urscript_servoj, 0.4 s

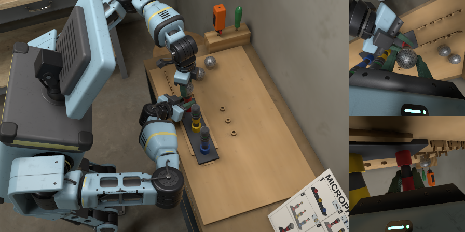R joints 108 8 -102 108 13 -62 86, 504 145 77, 69 55 -46, -63 78 -2, 28. L joints 140 32 -107 100 -72 84 -141, 501 144 162, 1 1 -100, 42 91 1, 50. Torso joints 405. Base. Camera 430 -739 1291, 1 56 -83, 99 -11 -6
servoj([1.8911, 0.1464, -1.7845, 1.8895, 0.2348, -1.0780, 1.4971]) # right
rq_move(191) # right
servoj([2.4430, 0.5608, -1.8592, 1.7446, -1.2535, 1.4594, -2.4595]) # left
rq_move(139) # left
set_torso([0.405])
set_base([0.000, 0.000, 0.0000])

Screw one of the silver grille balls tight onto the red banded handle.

servoj([1.8886, 0.1471, -1.7849, 1.8864, 0.2327, -1.0731, 1.4986]) # right
rq_move(214) # right
servoj([2.3984, 0.5719, -1.8070, 1.7444, -1.2740, 1.4863, -2.8702]) # left
rq_move(111) # left
